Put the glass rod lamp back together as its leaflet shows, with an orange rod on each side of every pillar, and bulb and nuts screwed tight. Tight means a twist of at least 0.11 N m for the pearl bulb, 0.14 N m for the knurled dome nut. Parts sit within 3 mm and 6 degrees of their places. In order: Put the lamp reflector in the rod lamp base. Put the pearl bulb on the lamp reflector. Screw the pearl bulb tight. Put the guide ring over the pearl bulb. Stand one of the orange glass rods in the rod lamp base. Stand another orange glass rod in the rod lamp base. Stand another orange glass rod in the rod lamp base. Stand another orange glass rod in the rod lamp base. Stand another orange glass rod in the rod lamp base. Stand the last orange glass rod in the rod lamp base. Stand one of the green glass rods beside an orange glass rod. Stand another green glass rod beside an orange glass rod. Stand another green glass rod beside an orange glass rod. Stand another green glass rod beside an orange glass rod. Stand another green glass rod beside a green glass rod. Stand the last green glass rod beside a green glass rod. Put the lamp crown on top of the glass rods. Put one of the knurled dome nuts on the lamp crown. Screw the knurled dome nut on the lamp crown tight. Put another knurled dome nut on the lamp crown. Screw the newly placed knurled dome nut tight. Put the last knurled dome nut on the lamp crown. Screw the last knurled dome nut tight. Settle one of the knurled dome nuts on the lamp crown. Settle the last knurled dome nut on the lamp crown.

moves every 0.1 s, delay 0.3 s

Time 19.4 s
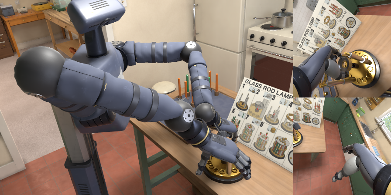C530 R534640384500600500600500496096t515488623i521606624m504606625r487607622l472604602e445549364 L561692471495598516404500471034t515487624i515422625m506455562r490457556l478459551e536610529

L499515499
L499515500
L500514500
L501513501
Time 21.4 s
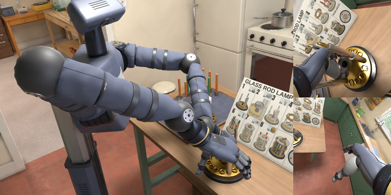C530 R534640384500600500600500496096t515488623i521606624m504606625r487607622l472604602e445549364 L561707471494598516404500471034t515487624i515422625m506455562r490457556l478459551e534623528

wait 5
L500502501
L500504501
L500506500
L500506500
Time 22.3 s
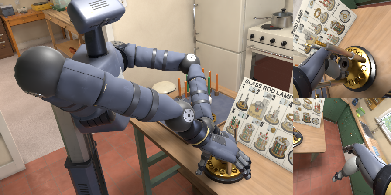C530 R534640384500600500600500496096t515488623i521606624m504606625r487607622l472604602e445549364 L561707471495598516404500471034t515487624i515422625m506455562r490457556l478459551e534623527

L500505500
L501505500
L500506500
L500506500
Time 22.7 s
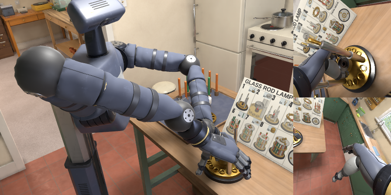C530 R534640384500600500600500496096t515488623i521606624m504606625r487607622l472604602e445549364 L561710471494598517404500471034t515487624i515422625m506455562r490457556l478459551e534625527

hold
hold
hold
hold
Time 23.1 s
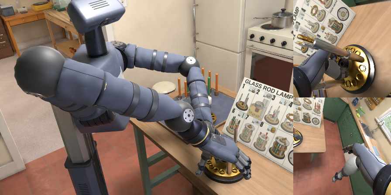C530 R534640384500600500600500496096t515488623i521606624m504606625r487607622l472604602e445549364 L561712471494598516404500470034t515487624i515422625m506455562r490457556l478459551e534626526

hold
L500500500t501492499i501508499
Lt501500500i500501500
Lt500502500i500498500
Lt500502500i500497500
Lt500503500i500496500
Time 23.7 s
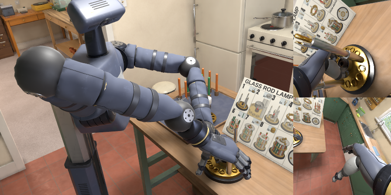C530 R534640384500600500600500496096t515488623i521606624m504606625r487607622l472604602e445549364 L561712471495598516404500471035t515488624i515421625m506455562r490457556l478459551e534626526

Lt500505500i500494500m500501503r500501502l500501502
Lt500503500m500501507r500504503l501503503
Li500497500m500502508r500501505l500502505
Lm500501507r500501503
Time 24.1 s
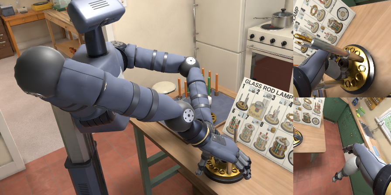C530 R534640384500600500600500496096t515488623i521606624m504606625r487607622l472604602e445549364 L561712471495598516404500471039t515491624i515418625m506455562r490457556l478459551e534626526

Lm500500505r500499505l500500503
Lr500501505
Lm500499502l501500502
Lr500500502
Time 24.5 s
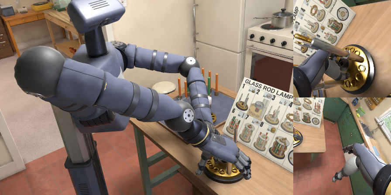C530 R534640384500600500600500496096t515488623i521606624m504606625r487607622l472604602e445549364 L561712471495598516404500471043t515493624i515414625m506457572r490459561l478461556e534626526

Lm500500501r500500501l500500502
Lr500500501
L500497500
L501491500
L501484500
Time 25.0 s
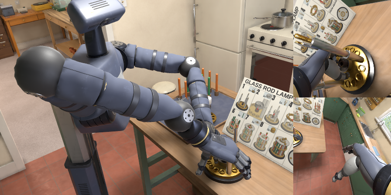C530 R534640384500600500600500496096t515488623i521606624m504606625r487607622l472604602e445549364 L561712471495598516404500471043t515493624i515414625m506456574r490460565l479461558e534626526

L499477500
L500471500
L500466501
L500464500
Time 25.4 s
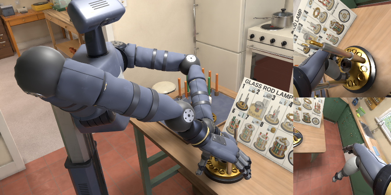C530 R534640384500600500600500496096t515488623i521606624m504606625r487607622l472604602e445549364 L561706470495599516404500471043t515493624i515414625m506457574r490460566l478461559e535622528

L501464499
L501465500
L500466500
L499467500
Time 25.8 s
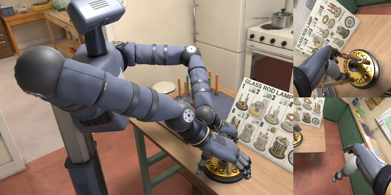C530 R534640384500600500600500496096t515488623i521606624m504606625r487607622l472604602e445549364 L562691470495599516404500471043t515493624i515414625m506457574r490460566l478461559e536613530

L500466499
L500467499
L500471499
L501478500e500491503
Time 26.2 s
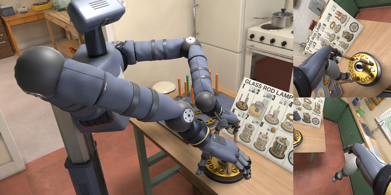C530 R534640384500600500600500496096t515488623i521606624m504606625r487607622l472604602e445549364 L562676470495599516404500471043t515493624i515414625m506457574r490460566l478461559e537604532

L500485501
L500492501
hold
hold
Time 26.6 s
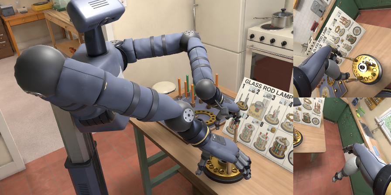C530 R534640384500600500600500496096t515488623i521606624m504606625r487607622l472604602e446548364 L562666470495598516404500471043t515493624i515414625m506457574r490460566l478461559e536599534

hold
L500500506t500494500i500505500
L500500514500499500500
L501499523i500505500
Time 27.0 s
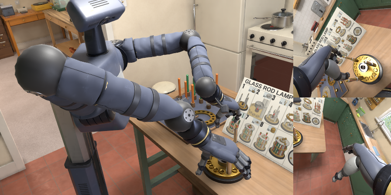C530 R534640384500600500600500496096t515488623i521606624m504606625r487607622l472604602e446548364 L562665470494598516404500471043t515493624i515414625m506457574r490460566l478461559e536599534

L501499530500499500500t500496500i500504500
L502500537500498500500t500499500i500502500
L502501541500498500500t500495500i500506500m500500499r500500499
L503501544500498500500t500499500i500502500m500499500r499500500
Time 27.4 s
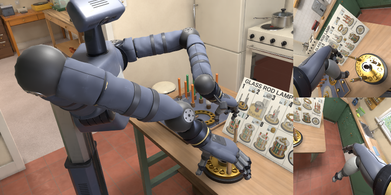C530 R534640384500600500600500496096t515488623i521606624m504606625r487607622l472604602e446548364 L562665479495599516405500469034t515487624i515419625m506457574r490460566l478461559e536598542

L504500545500498500500t500494500i500507500m500500499r500500499
L505499545500498500500t499500500i500498500m500500501r500500501
L504499545500498500500t500501500i500498500
L503500545500498500500t500502500
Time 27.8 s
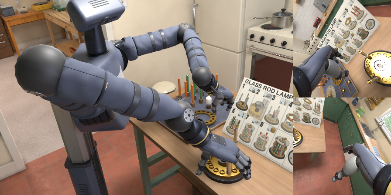C530 R534640384500600500600500496096t515488623i521606624m504606625r487607622l472604602e446548364 L563665498494599516406500466029t515484624i515424625m506456574r490460566l478461559e533596560

L503500544499498500500
L504501545500498500500
L504501546500498500500
L504500546500498500500
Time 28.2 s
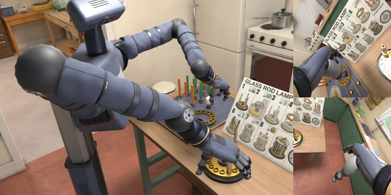C530 R534640384500600500600500496096t515488623i521606624m504606625r487607622l472604602e446548364 L564665517494599515407500464030t515484624i515422625m506456574r490460566l478461559e525596577

L504500545500498499500
L505500544500498499500
L505500545500498500500
L505501546500498500500
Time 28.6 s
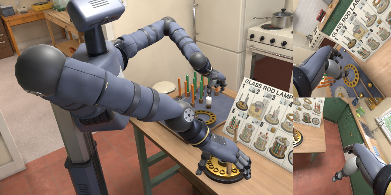C530 R534640384500600500600500496096t515488623i521606624m504606625r487607622l472604602e446548364 L565665537494599514408500461030t515484624i515422625m506456574r490460566l478461559e514596593

L505501546500498500500
L505501545499498500500
L505501544499498499500
L504502544500498499500
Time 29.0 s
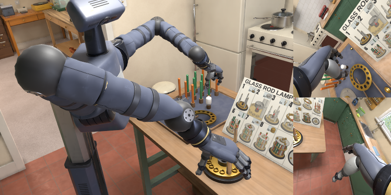C530 R534640384500600500600500496096t515488623i521606624m504606625r487607622l472604602e446548364 L567665557494599514409500458030t515484624i515422625m506456575r490460566l478461559e501598604

L502506542500498500500
L501514539500498500500
L502523535
L502532527500499499500
